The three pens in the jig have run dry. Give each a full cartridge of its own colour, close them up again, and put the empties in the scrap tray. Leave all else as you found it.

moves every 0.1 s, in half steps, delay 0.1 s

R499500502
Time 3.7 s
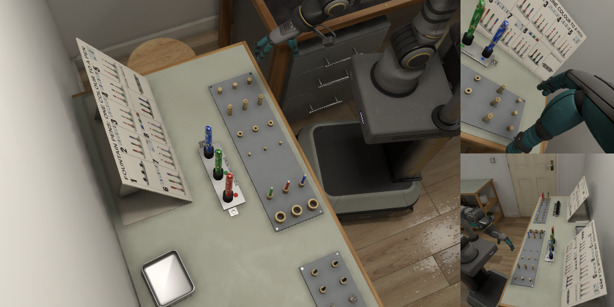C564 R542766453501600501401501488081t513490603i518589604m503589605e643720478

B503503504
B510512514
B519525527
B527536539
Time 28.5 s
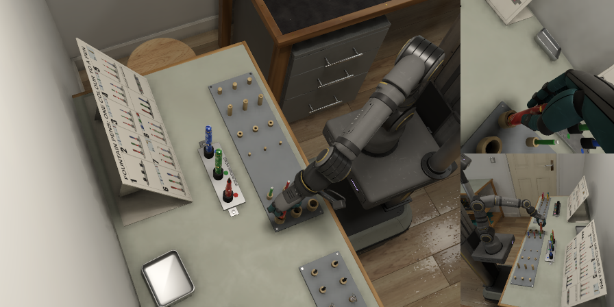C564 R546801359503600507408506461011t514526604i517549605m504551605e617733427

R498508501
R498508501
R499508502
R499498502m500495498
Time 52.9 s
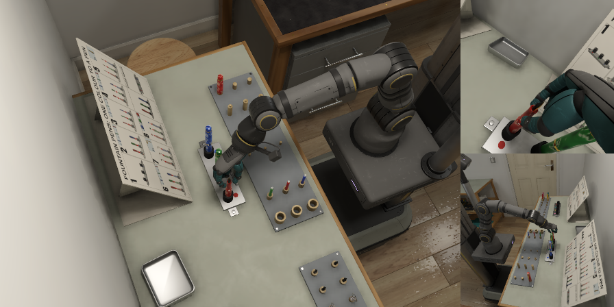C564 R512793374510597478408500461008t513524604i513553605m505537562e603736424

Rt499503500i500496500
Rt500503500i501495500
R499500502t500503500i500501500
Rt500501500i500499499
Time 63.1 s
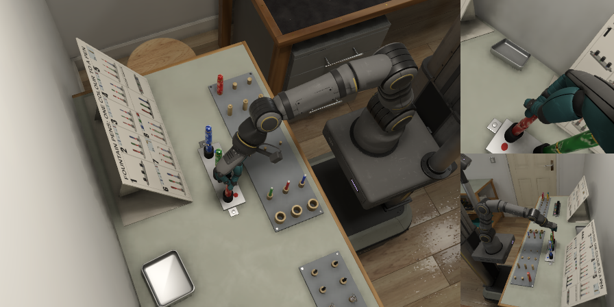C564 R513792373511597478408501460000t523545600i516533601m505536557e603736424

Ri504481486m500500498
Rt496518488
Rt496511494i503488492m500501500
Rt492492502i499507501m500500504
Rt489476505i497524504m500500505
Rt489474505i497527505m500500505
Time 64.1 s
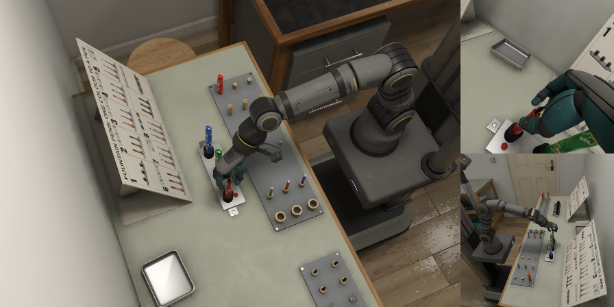C564 R512792373511597478408501460015t514520605i513559605m506537561e603736424

hold
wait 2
R496500507m499500500
R491502514
R488500519
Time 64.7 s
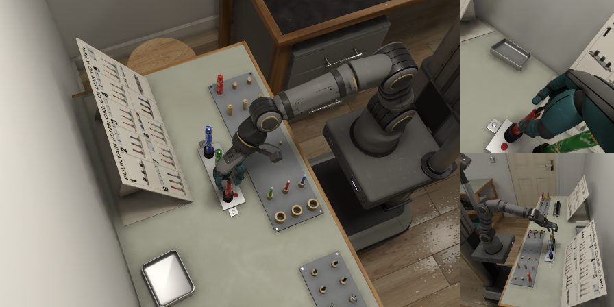C564 R512792373511597478408501460018t513518605i513561605m505537563e603736424

R488498519
R491498514
hold
R499500504
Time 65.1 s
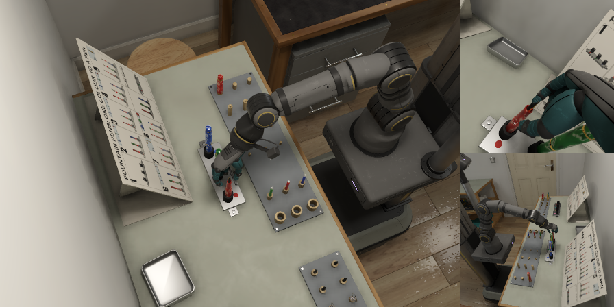C564 R511792376511597478408501460018t513518605i513560605m505537563e602736424

hold
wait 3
Rt500497500i500504501m500500503
Rt500489501i501514502m500502517
Rt500479500i502521500m499520535
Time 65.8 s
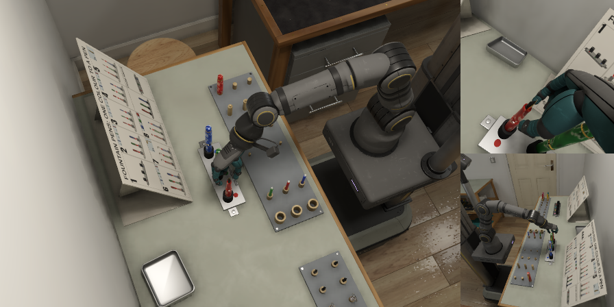C564 R511792376511597478408501460019t513517605i513561606m505537563e602736424

Rt500476499i502522498m499546537
Rt500482497i504515497m499545523
Rt500490498m500533507
Rm500516500
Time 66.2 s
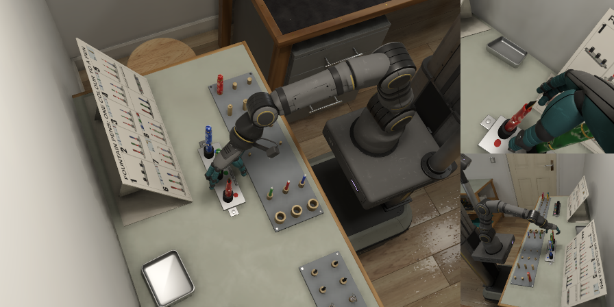C564 R511792376511597478408501460074t513494604i516586605m503574605e602736424

hold
hold
Rt500501500i500499501m500499500
R500500500504500501500t500506501i500490501m500494500
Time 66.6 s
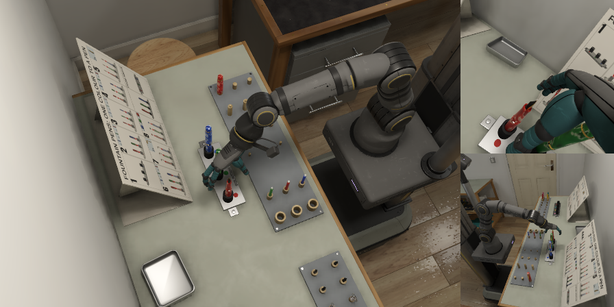C564 R511792376511597478408501460081t512489603i518589604m503590605e602736424

R501502496507500504500t500511501i500485501m500488500
R502504494515500507500t500515501i500488500m500488500
R502508492520500510500t500513500i500490500m500488500
R502512492524500511500t500512500i500488500m500488500
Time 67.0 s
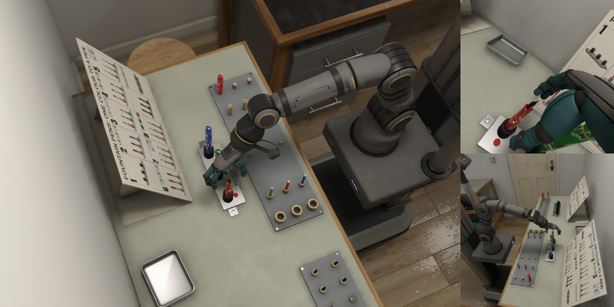C564 R511792376509598481408501460064t513500605i518575605m503579605e602736424

R501512490526502512500t500513500i500488500m500488500
R501510490522502511500t500513500i500489500m500488500
R500508492519502508500i500495500m500493500
R502506494513500506500t500503500i500496500m500495500
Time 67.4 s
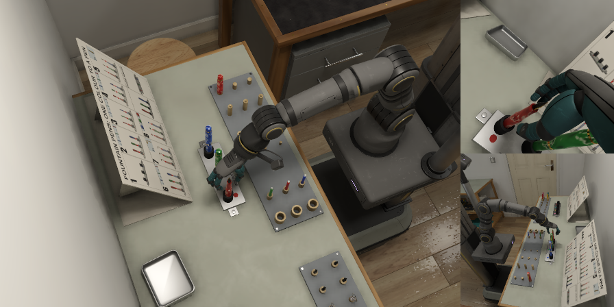C564 R511794375503600494408501461035t513515605i518562606m503564605e603736422

R501506496509500505500t500499500m500499500
Rt501507498i500493498m500496499
R500502500504500501500t500501500i500499500m500498500
Rt501508498i500495499m500497499
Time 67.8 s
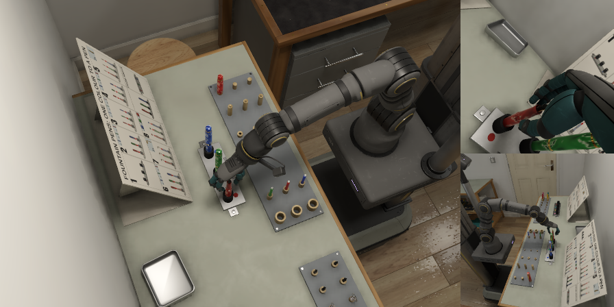C564 R511795374500600500408500461026t513520604i518556605m503560605e604736421

Rt501517495i500490497m500494498
Rt500498500i500503500m500500501
Rt499493502m500502501
Rt499491502i500508502
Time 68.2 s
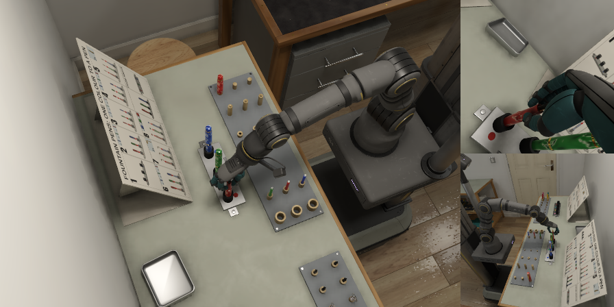C564 R512795374500600501408501461012t513528602i518550603m503555604e604736421

Rt500496501
hold
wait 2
Rt500503500i500498500m500498500
R500500500t500506500i500495500m500495500
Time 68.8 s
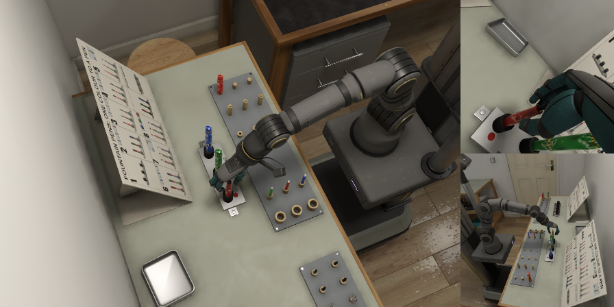C564 R511795374500600501408501461025t513520604i518558605m503558605e603736421

Ri500495500
Rt500505500i500495500m500495500
Rt500504500i500495500m500495500
R499500502t500504500i500495500m500495500
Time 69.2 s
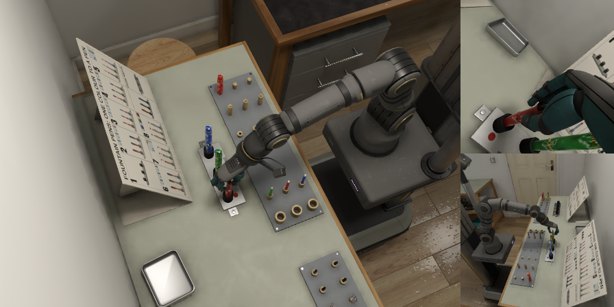C564 R512795374500600501408501461013t513526604i518552605m503552605e604736421

Rt500499500i500494500m500495500
Rt500499500i500494500m500495500
Ri500496500m500495500
Rt500502500i500497499m500498500
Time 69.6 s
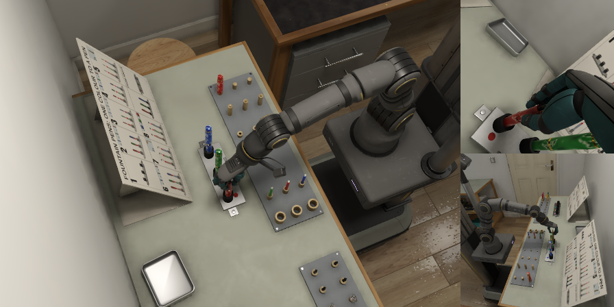C564 R512795374500600501408501461008t513526605i518547606m503546606e604736421

Rt500509497i499494497m500498498
Rt501516495i499489495m500497497
Rt501517494i499488495m500496497
Rt501515495
R499498502t501515495m501495498
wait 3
Rt501512496i498491496m500496498
R499498504
hold
hold
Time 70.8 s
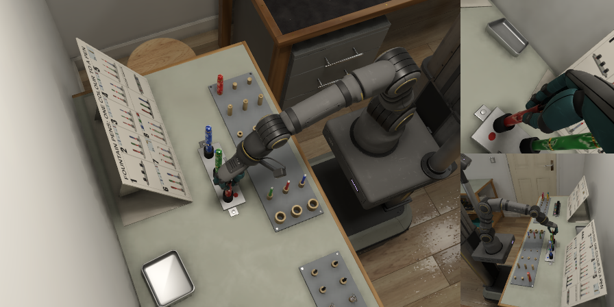C564 R512795374500600501408501461004t513529604i518546605m503545605e604736421

Rt501514495i499489496
Rt501516495i499487495m501495498
Rt501517493i499486494m501494497
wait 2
R499494502
R499490502
R499486502
R499482502
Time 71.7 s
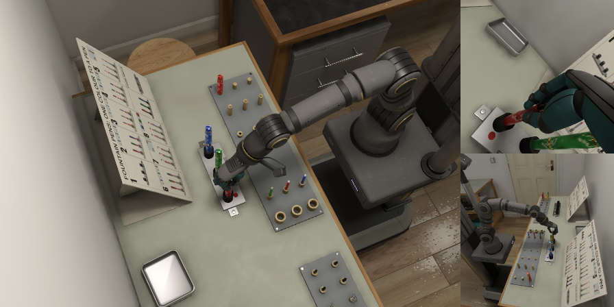C564 R512795374500600501408501461002t514530604i521544605m504546605e604736421

R499480504
R499478504
Rt502517494m500491496
hold
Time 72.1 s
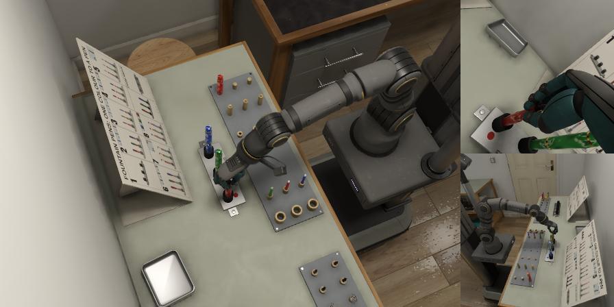C564 R512794374501600501408501461001t514531603i521543605m504546606e604736421

hold
Ri496489496m501490495
hold
hold
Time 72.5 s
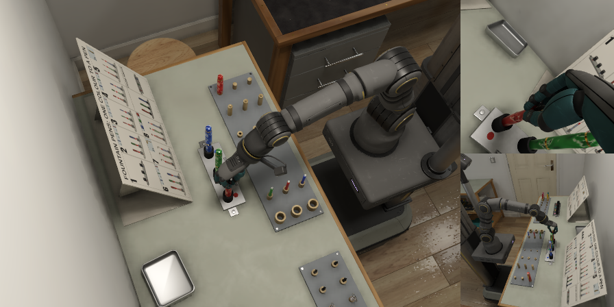C564 R512793374501600501408501461001t514531604i520543605m504546606e604736421

Ri497487494m500491495
hold
hold
Rt500517493m502488493
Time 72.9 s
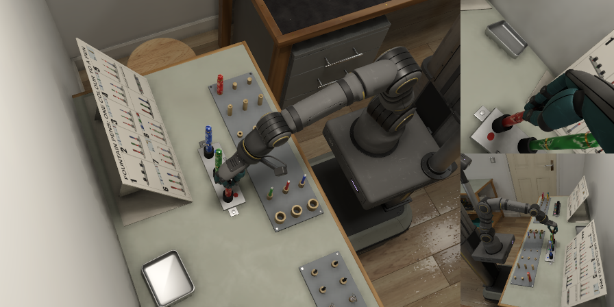C564 R512793374501600501408501461000t515532604i518542605m502546606e604736421

hold
R496492505t498516494m501490495
R499490502
Rt494518493i497483493
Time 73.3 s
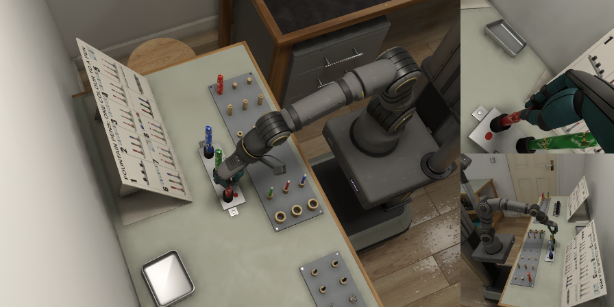C564 R511793374500600501408501461002t518531604i519546606m505545606e604736421

R499488504m499490494
R498488506
R498486506
R496486507i497493497m502488493
